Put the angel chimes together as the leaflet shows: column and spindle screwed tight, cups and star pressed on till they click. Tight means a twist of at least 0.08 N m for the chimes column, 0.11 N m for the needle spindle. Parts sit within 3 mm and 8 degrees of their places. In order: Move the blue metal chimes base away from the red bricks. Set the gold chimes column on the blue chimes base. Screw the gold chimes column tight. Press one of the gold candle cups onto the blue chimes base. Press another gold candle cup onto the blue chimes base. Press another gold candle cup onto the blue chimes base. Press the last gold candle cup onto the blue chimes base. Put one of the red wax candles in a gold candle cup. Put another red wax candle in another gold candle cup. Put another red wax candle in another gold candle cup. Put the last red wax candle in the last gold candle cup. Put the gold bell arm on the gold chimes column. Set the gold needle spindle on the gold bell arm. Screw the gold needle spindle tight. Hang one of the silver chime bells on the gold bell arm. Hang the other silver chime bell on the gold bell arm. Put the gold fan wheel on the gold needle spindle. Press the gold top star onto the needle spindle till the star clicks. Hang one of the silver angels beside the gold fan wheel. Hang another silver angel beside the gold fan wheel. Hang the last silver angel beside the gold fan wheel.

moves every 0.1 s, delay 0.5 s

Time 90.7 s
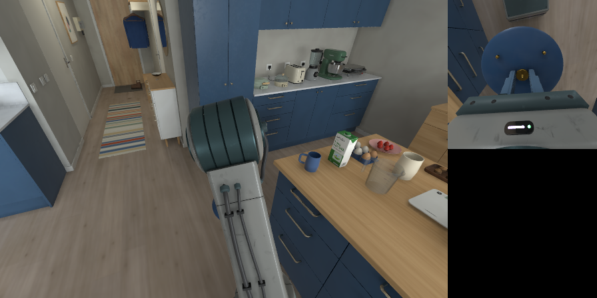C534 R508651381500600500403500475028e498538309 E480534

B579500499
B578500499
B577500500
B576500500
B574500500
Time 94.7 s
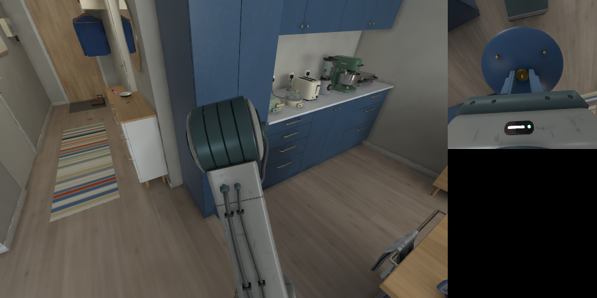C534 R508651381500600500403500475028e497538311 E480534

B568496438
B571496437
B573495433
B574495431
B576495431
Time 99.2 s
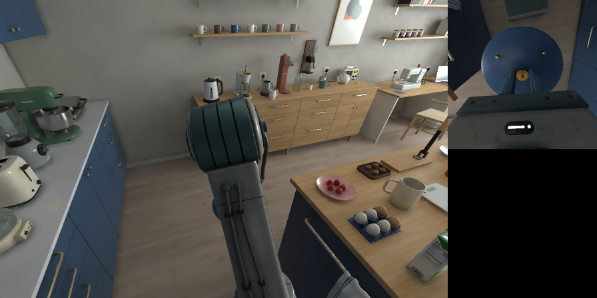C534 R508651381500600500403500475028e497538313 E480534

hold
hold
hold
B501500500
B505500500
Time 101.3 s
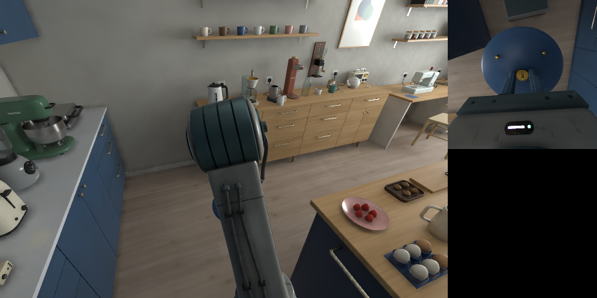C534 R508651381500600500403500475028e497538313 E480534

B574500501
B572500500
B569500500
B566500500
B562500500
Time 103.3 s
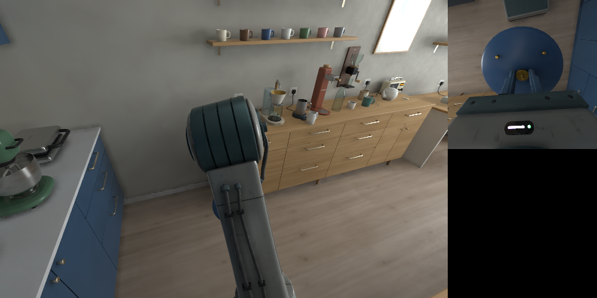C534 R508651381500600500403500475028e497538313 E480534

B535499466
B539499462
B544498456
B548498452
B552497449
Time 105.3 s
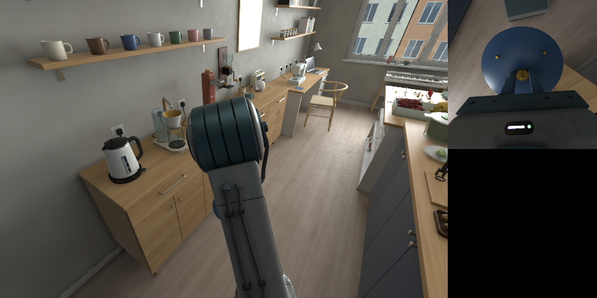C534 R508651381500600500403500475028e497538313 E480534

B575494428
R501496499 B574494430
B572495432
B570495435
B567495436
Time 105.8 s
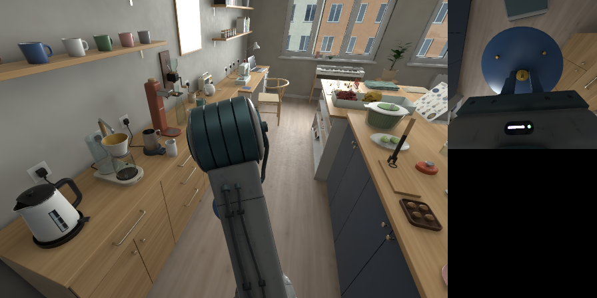C534 R508651381500600500403500475028e498538313 E480534

B565495438
B561496443
B558496448
B554497451
B550497455
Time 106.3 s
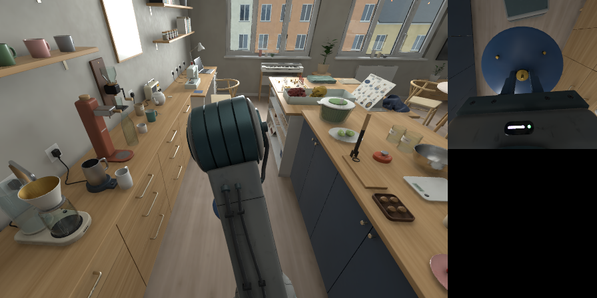C534 R508651381500600500403500475028e497538313 E480534

B545498460
B541498464
B536498469
R499496499 B532499473
B527499480
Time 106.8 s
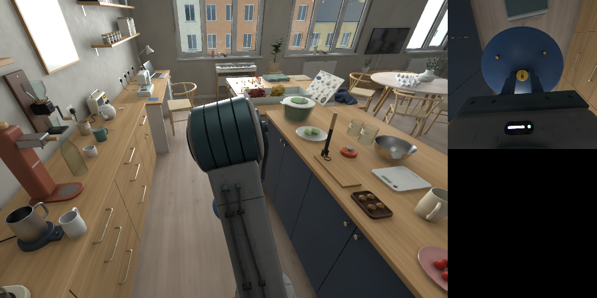C534 R508651381500600500403500475028e497538313 E480534

B522499485
B516500488
B511500492
B506500496
hold
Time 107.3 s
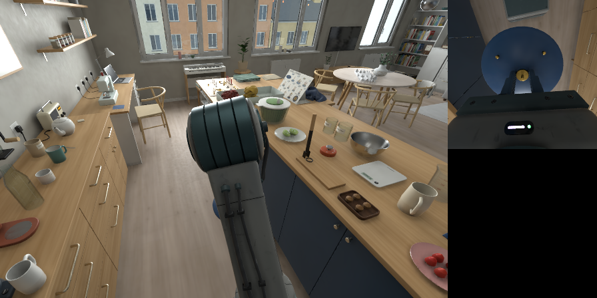C534 R508651381500600500403500475028e497538313 E480534

R500496499
hold
hold
hold
B500500500 E491502
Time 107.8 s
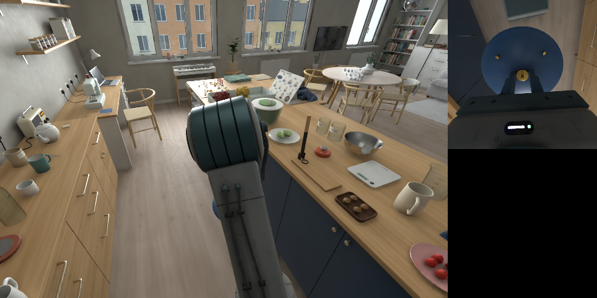C534 R508651381500600500403500475028e497538313 E480534

E470507
E444513
E429516
E437514
hold
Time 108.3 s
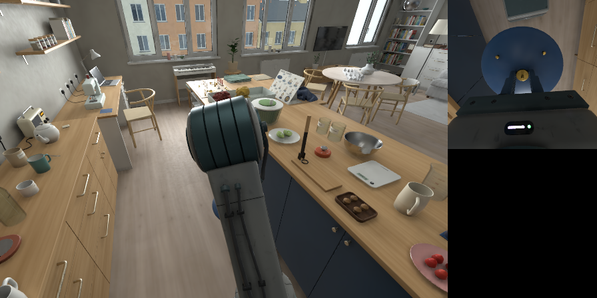C534 R508651381500600500403500475028e497538313 E480534

hold
hold
hold
hold
hold
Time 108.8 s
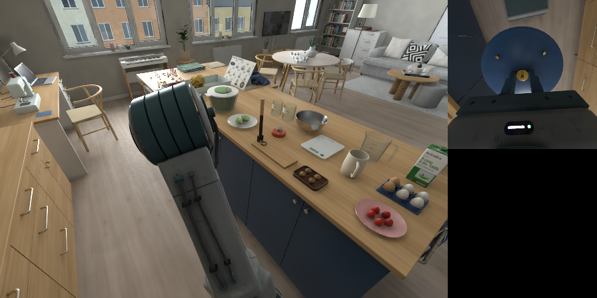C538 R470650380500600500412500452028e476537311 E466537

hold
B502500500
B507500501
B515500503
B525500505
B534500507
B542501509
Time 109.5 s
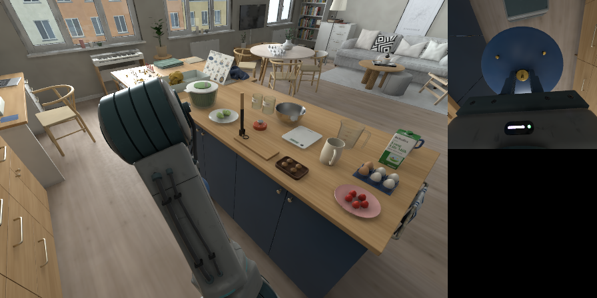C538 R460650378500600500416500446028e471536310 E462538

B548501511
B555501510
B561501509
B566501510
B569501510
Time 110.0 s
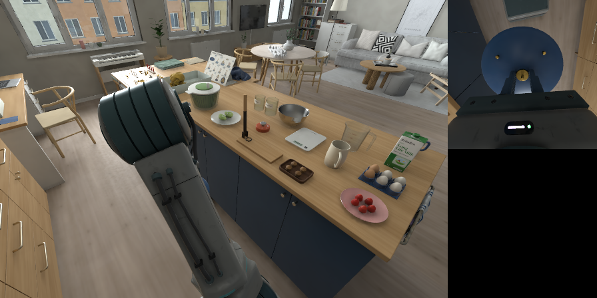C538 R460650378500600500416500446028e471536310 E462538

B572501510
B573502510
B574502510
B573501508
B571501506
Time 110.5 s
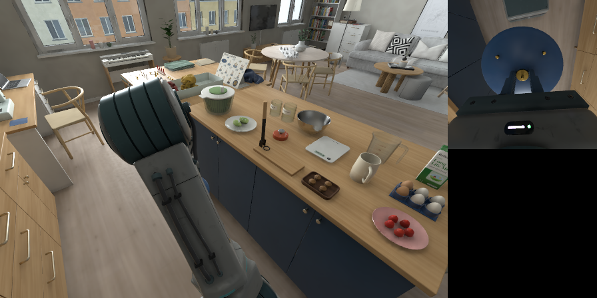C538 R460650378500600500416500446028e471536310 E462538

B568501507
B564501508
B559501506
B552501506
B545501504
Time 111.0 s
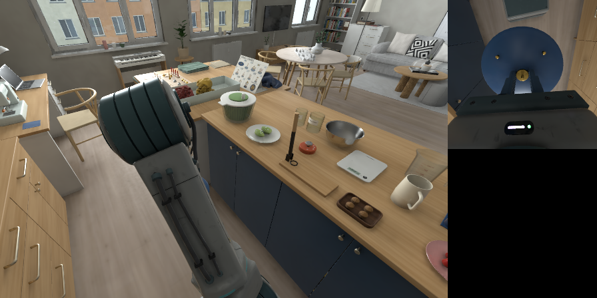C538 R460650378500600500416500446028e471536310 E462538

B538501503
B530500502
B522500501
B512500500
B505500501
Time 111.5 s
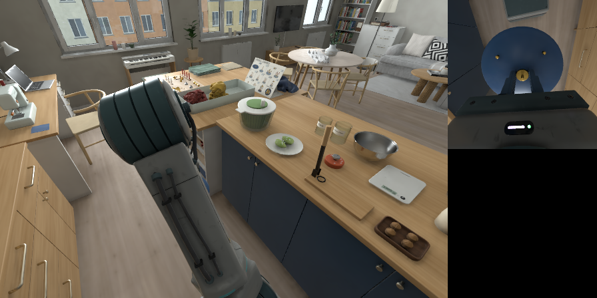C538 R460650378500600500416500446028e471536309 E462538

B503500501
B508500501
B513500501
B519500500
B523500500
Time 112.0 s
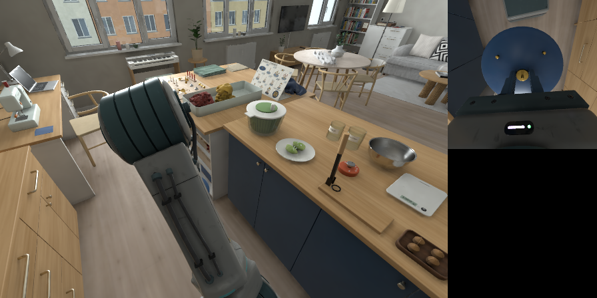C538 R460650378500600500416500446028e471536309 E462538

B528500499
B533500499
B538500499
B542500499
B546500499
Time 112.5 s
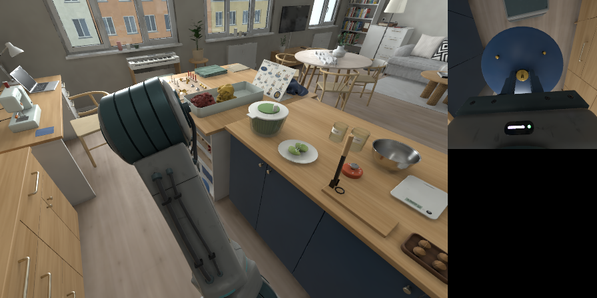C538 R460650378500600500416500446028e471536310 E462538

B550500499
B553500500
B557500500
B561500500
B564500500
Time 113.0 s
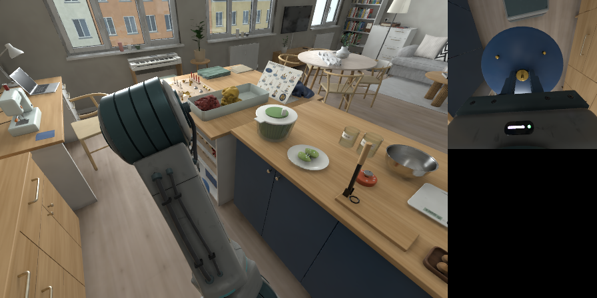C538 R460650378500600500416500446028e471536310 E462538

B566500500
B569500500
B572500500
B574500500
B575500500
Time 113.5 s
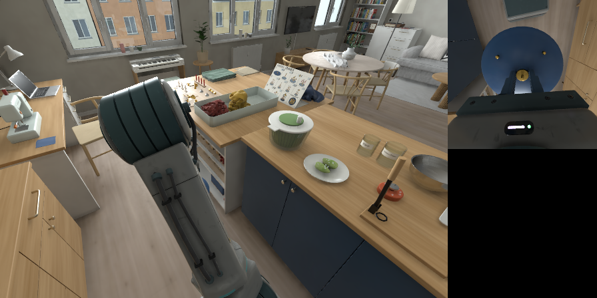C538 R460650378500600500416500446028e471536310 E462538

B576500499
B577500499
B578500500
B579500500
B579500500
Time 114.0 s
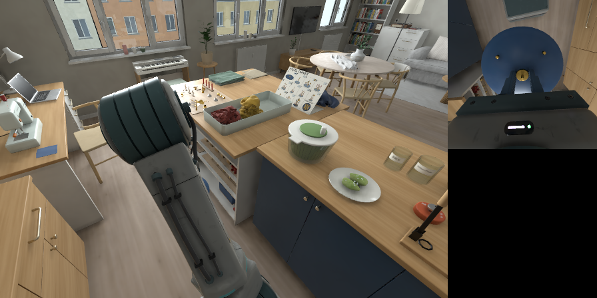C538 R460650378500600500416500446028e471536309 E462538

B579500500
B578500500
B577500500
B576500499
B574500499
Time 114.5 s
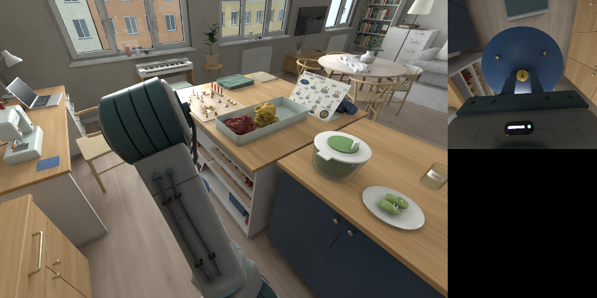C538 R460650378500600500416500446028e471536310 E462538

B572500500
B570500500
B568500500
B566500500
B563500500
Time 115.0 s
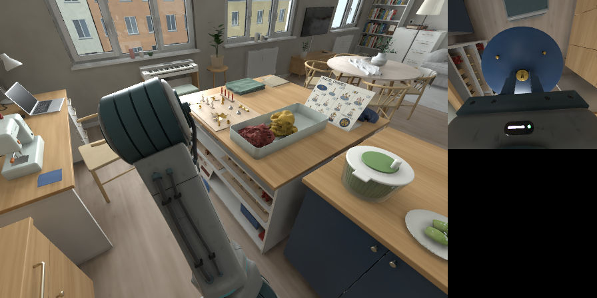C538 R460650378500600500416500446028e471536310 E462538

B559500500
B555500500
B552500500
B548500500
B544500500
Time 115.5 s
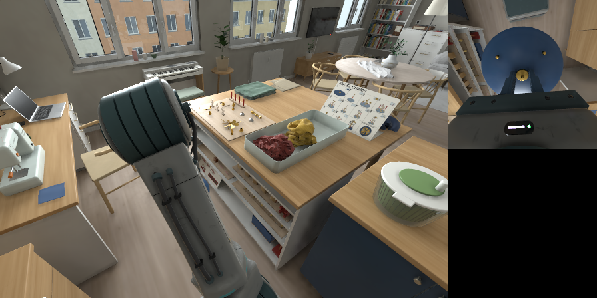C538 R460650378500600500416500446028e471536309 E462538

B539500500
B535500500
B530500499
B526500499
B521500500
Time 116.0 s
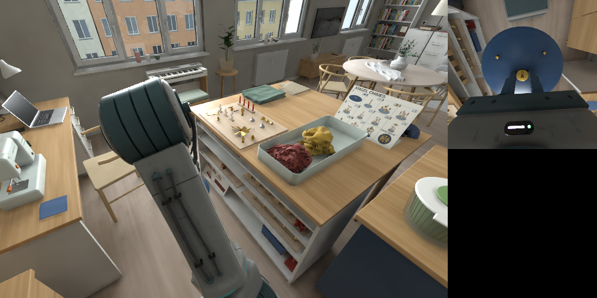C538 R460650378500600500416500446028e471536309 E462538

B516500500
B511500500
hold
B503500500
B507500500
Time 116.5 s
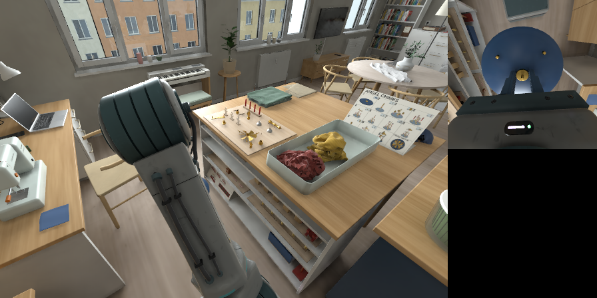C538 R460650378500600500416500446028e471536309 E462538

B516500499
B525500498
B534500497
B542500495
B549500494
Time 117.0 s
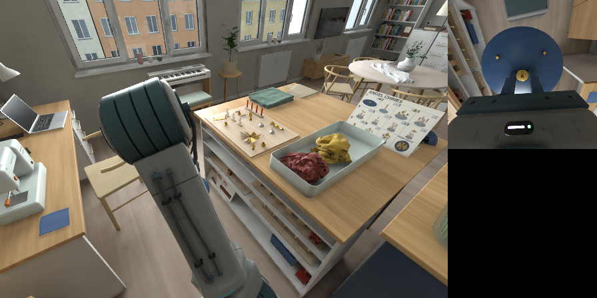C538 R460650378500600500416500446028e471536310 E462538

B555500493
B560500493
B565499493
B569499492
B572499493
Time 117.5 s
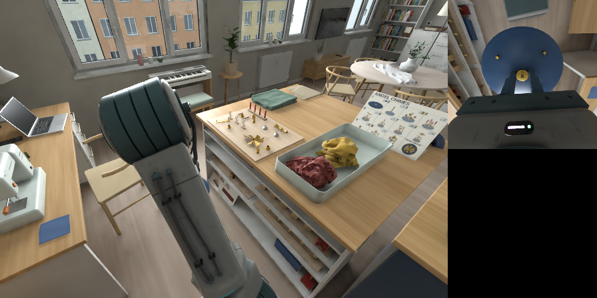C538 R460650378500600500416500446028e471536310 E462538

B574500494
B574500494
B574499493
B572499491
B570499493
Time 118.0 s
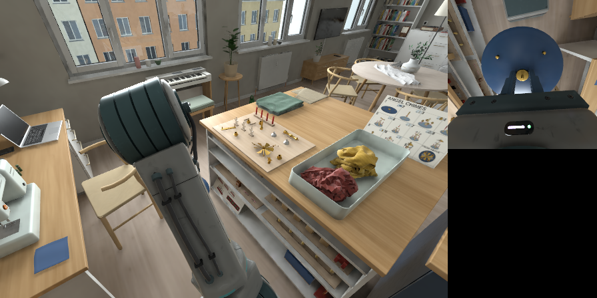C538 R460650378500600500416500446028e471536310 E462538

B566500495
B561500495
B556500495
B550500494
B543500495
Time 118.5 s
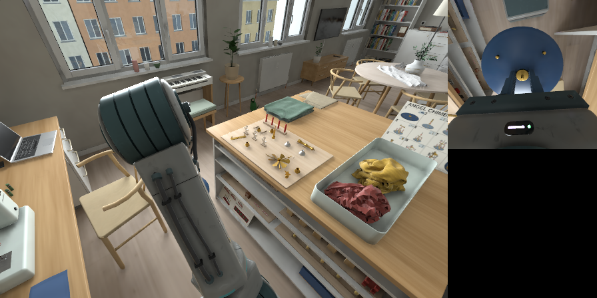C538 R460650378500600500416500446028e471536309 E462538

B535500496
B527500497
B518500498
B509500499
hold
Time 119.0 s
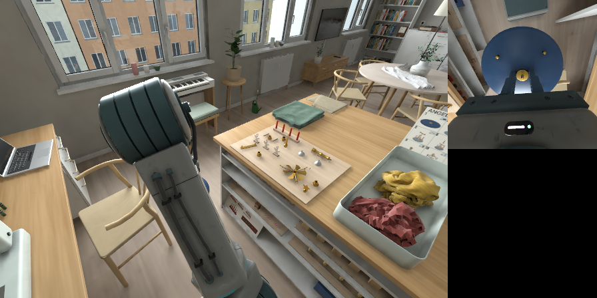C538 R460650378500600500416500446028e471536309 E462538

hold
hold
hold
B501500500
B510500500
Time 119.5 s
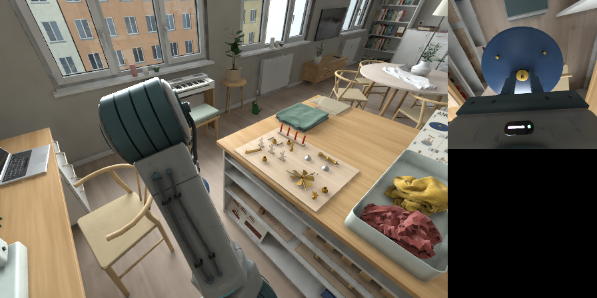C538 R460650378500600500416500446028e471536309 E462538

B525500500
B541500500
B552500499
B557500499
B556500499
